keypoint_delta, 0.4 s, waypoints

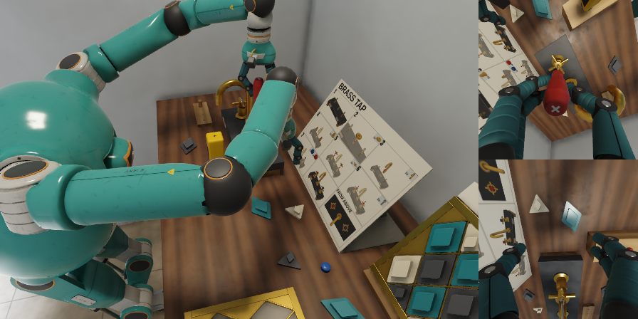R 86 541 610, 0 100 0, -97 0 -22, 104, tips 0 -61 146, 12 60 147, -12 60 147. L 45 416 773, 1 100 0, -94 1 34, 17, tips 0 17 145, 12 -18 146, -12 -15 145. Base. Camera 692, -1 65 76, 100 2 0

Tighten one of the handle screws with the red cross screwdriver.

R500500500495500499503499501t500501500i500500500m500500499 L500494500514500495486500505t500475488i500525489m500515494 B500500500
